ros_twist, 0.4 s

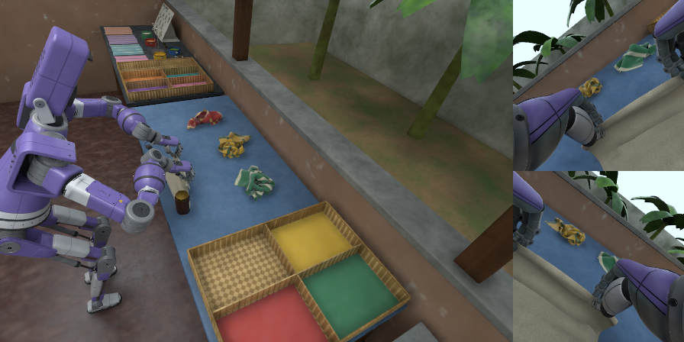R 540 -97 73, 20 0 -98, 98 -1 20, 0, tips 16 43 122, 21 56 124, 4 55 123, -12 52 122. L 543 84 72, 20 0 -98, -98 1 -20, 0, tips 16 -43 122, 21 -56 125, 4 -54 124, -13 -52 122. Base. Camera 285 -1080 1025, 41 63 -66, 88 -46 11

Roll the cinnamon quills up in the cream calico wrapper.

right_twist: {linear: {x: -0.065, y: 0.000, z: 0.018}, angular: {x: 0.00, y: -0.20, z: 0.00}}
right_gripper: {position: 0.001}
right_thumb: {thumb_x: 0.000, thumb_y: 0.000, thumb_z: 0.000}
right_index: {index_x: 0.000, index_y: 0.000, index_z: 0.000}
right_middle: {middle_x: 0.000, middle_y: 0.000, middle_z: 0.000}
right_ring: {ring_x: 0.000, ring_y: 0.000, ring_z: 0.000}
left_twist: {linear: {x: -0.065, y: 0.001, z: 0.021}, angular: {x: -0.01, y: -0.21, z: 0.00}}
left_gripper: {position: 0.000}
left_thumb: {thumb_x: 0.000, thumb_y: 0.000, thumb_z: 0.000}
left_index: {index_x: 0.000, index_y: 0.000, index_z: 0.000}
left_middle: {middle_x: 0.000, middle_y: 0.000, middle_z: 0.000}
left_ring: {ring_x: 0.000, ring_y: 0.000, ring_z: 0.000}
cmd_vel: {linear: {x: 0.000, y: 0.000}, angular: {z: 0.000}}
